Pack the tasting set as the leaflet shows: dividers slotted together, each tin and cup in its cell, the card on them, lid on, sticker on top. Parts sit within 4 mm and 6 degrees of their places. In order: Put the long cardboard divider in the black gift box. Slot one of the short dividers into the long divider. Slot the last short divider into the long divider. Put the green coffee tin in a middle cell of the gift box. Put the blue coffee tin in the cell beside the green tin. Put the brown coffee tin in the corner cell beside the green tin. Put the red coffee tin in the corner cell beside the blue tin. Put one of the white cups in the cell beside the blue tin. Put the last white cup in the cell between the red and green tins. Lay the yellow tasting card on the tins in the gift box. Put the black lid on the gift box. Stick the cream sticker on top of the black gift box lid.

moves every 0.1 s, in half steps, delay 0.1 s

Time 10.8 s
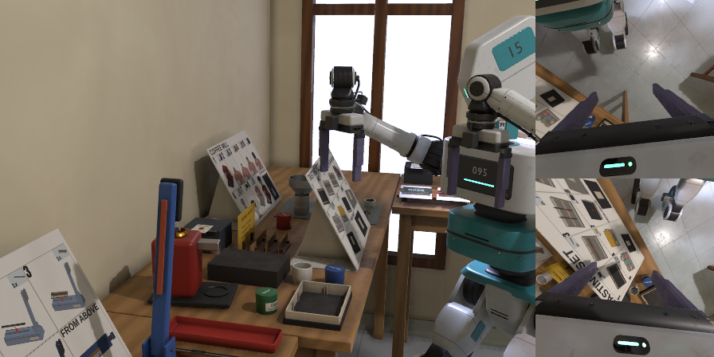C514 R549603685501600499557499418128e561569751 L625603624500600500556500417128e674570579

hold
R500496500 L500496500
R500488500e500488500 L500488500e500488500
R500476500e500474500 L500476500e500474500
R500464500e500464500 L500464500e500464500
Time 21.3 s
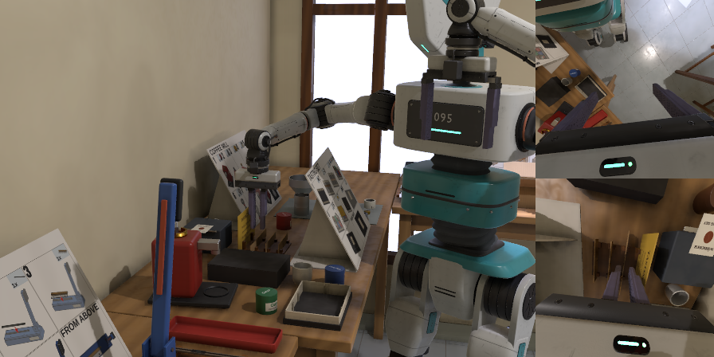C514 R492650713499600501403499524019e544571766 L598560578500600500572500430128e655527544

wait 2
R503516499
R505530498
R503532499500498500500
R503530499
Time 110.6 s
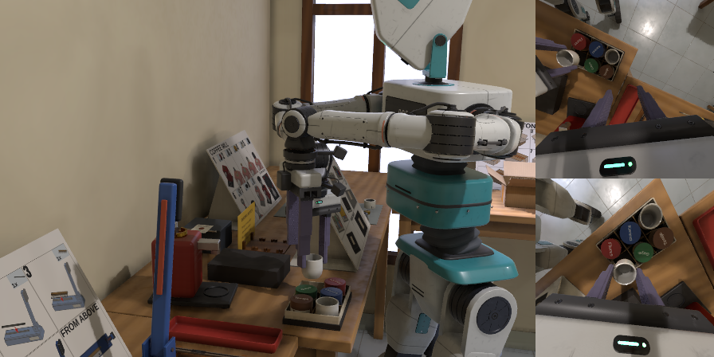C514 R527643619499600499414499449051e513563692 L518616572500600500530500405058e581548532

R500536502
R500538502
R500538500
R500536498
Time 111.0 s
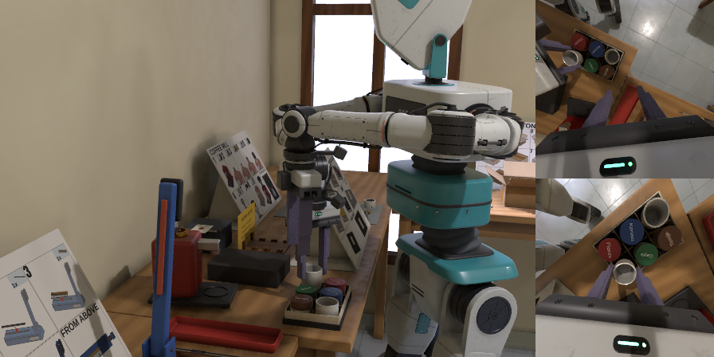C514 R527651620499600500415499448051e513567691 L518616572500600500530500405058e581548532

R500528500
R502520500500500500514
R500508500500500500507
R500502500
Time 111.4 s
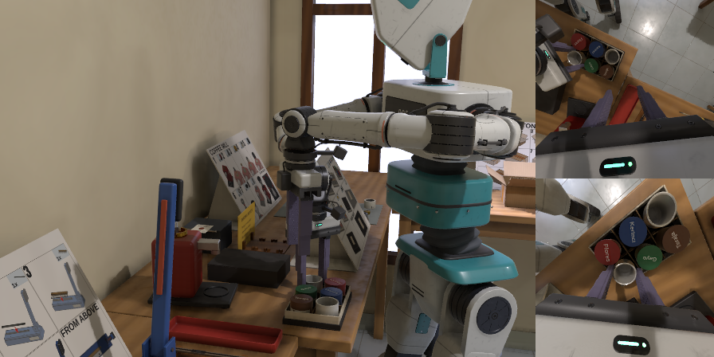C514 R527657619499600500415499448051e514570690 L518616572500600500530500405058e581548532

hold
hold
hold
hold
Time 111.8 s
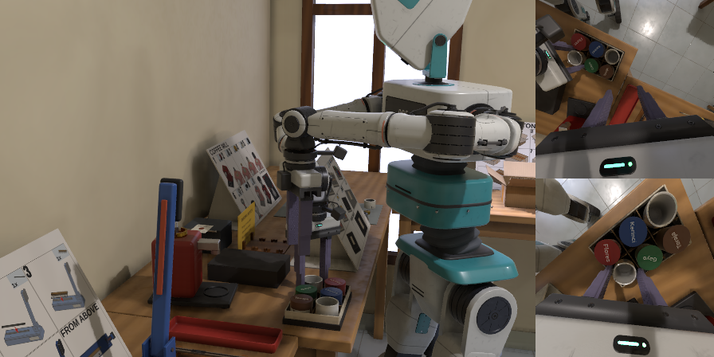C514 R527657619499600500415499448058e514570690 L518616572500600500530500405058e581548532

hold
R498476500 L503484490
R496452504500502500460 L509468477
R489440519500506502500 L514450465
R484436537500510500500 L518440457
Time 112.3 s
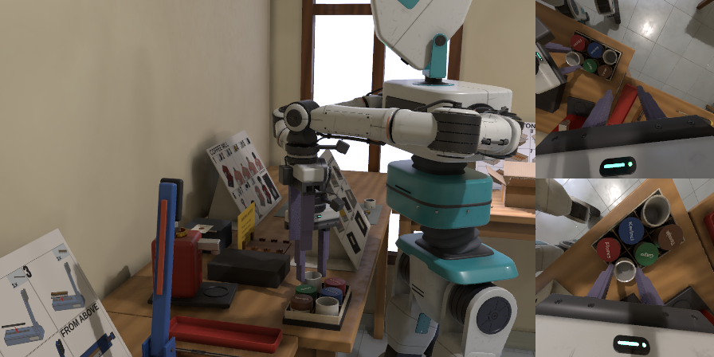C514 R527650620499600499414499449051e513568691 L519612568500600500530500405058e583547531

R475434558500516500500 L515438455
R468436572500520500500 L514444459
R466436576502522500500 L508456469
R464436576502522498500 L503472480
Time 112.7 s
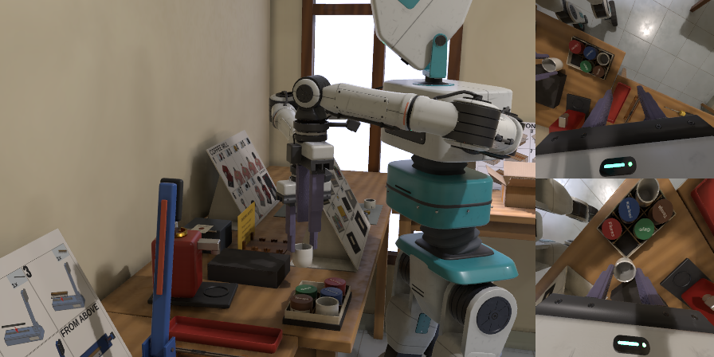C514 R521636634498600499408498461051e511560705 L522599559499600500530500405058e589543528

R463444580502522498500e507466586 L501488490
R461456586502522500500e513472587 L500496498
R461474594502522500500e519486587
R459488596500520500500e525496591
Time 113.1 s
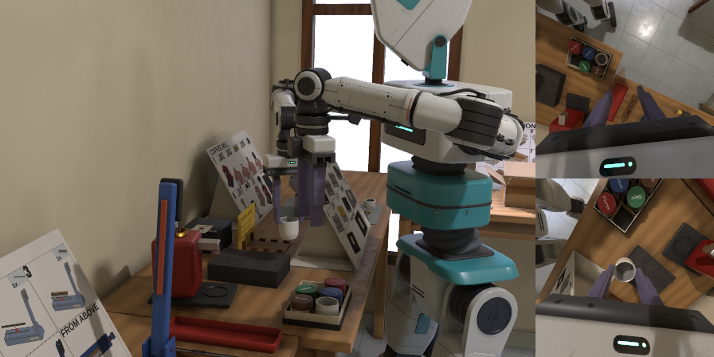C514 R512624652498600499403498477051e512553724 L523596557500600500530500405058e590542528

R460498598502520500500e531500590
R462500600502522500500
R457500597502522500500
R453500595500520500500
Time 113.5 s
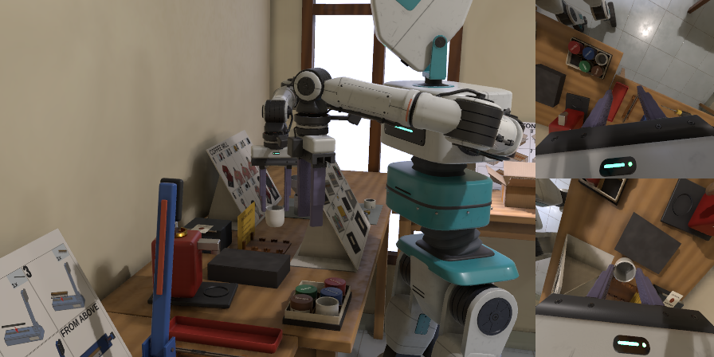C514 R504624671499600500400499491051e519553745 L523596557500600500530500405058e590542528

R453502597500520500500
R455500597502522500500
R455498597502522500500
R457498597502522500500e538500542
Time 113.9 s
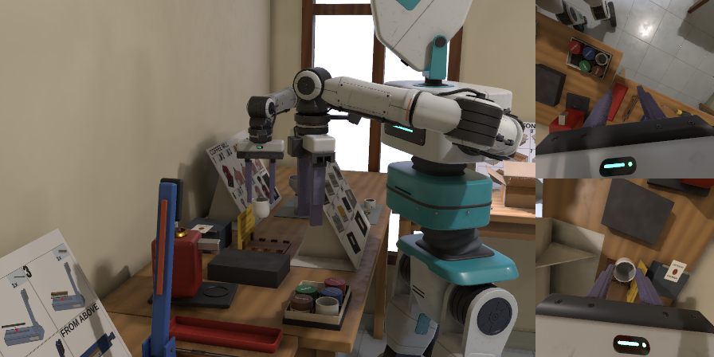C514 R493624695499600500400499509051e528555759 L523596557500600500530500405058e590542528

R459504592502520502500e534500534
R463510582500518502500e530504528
R475524556500512500500
R490530527
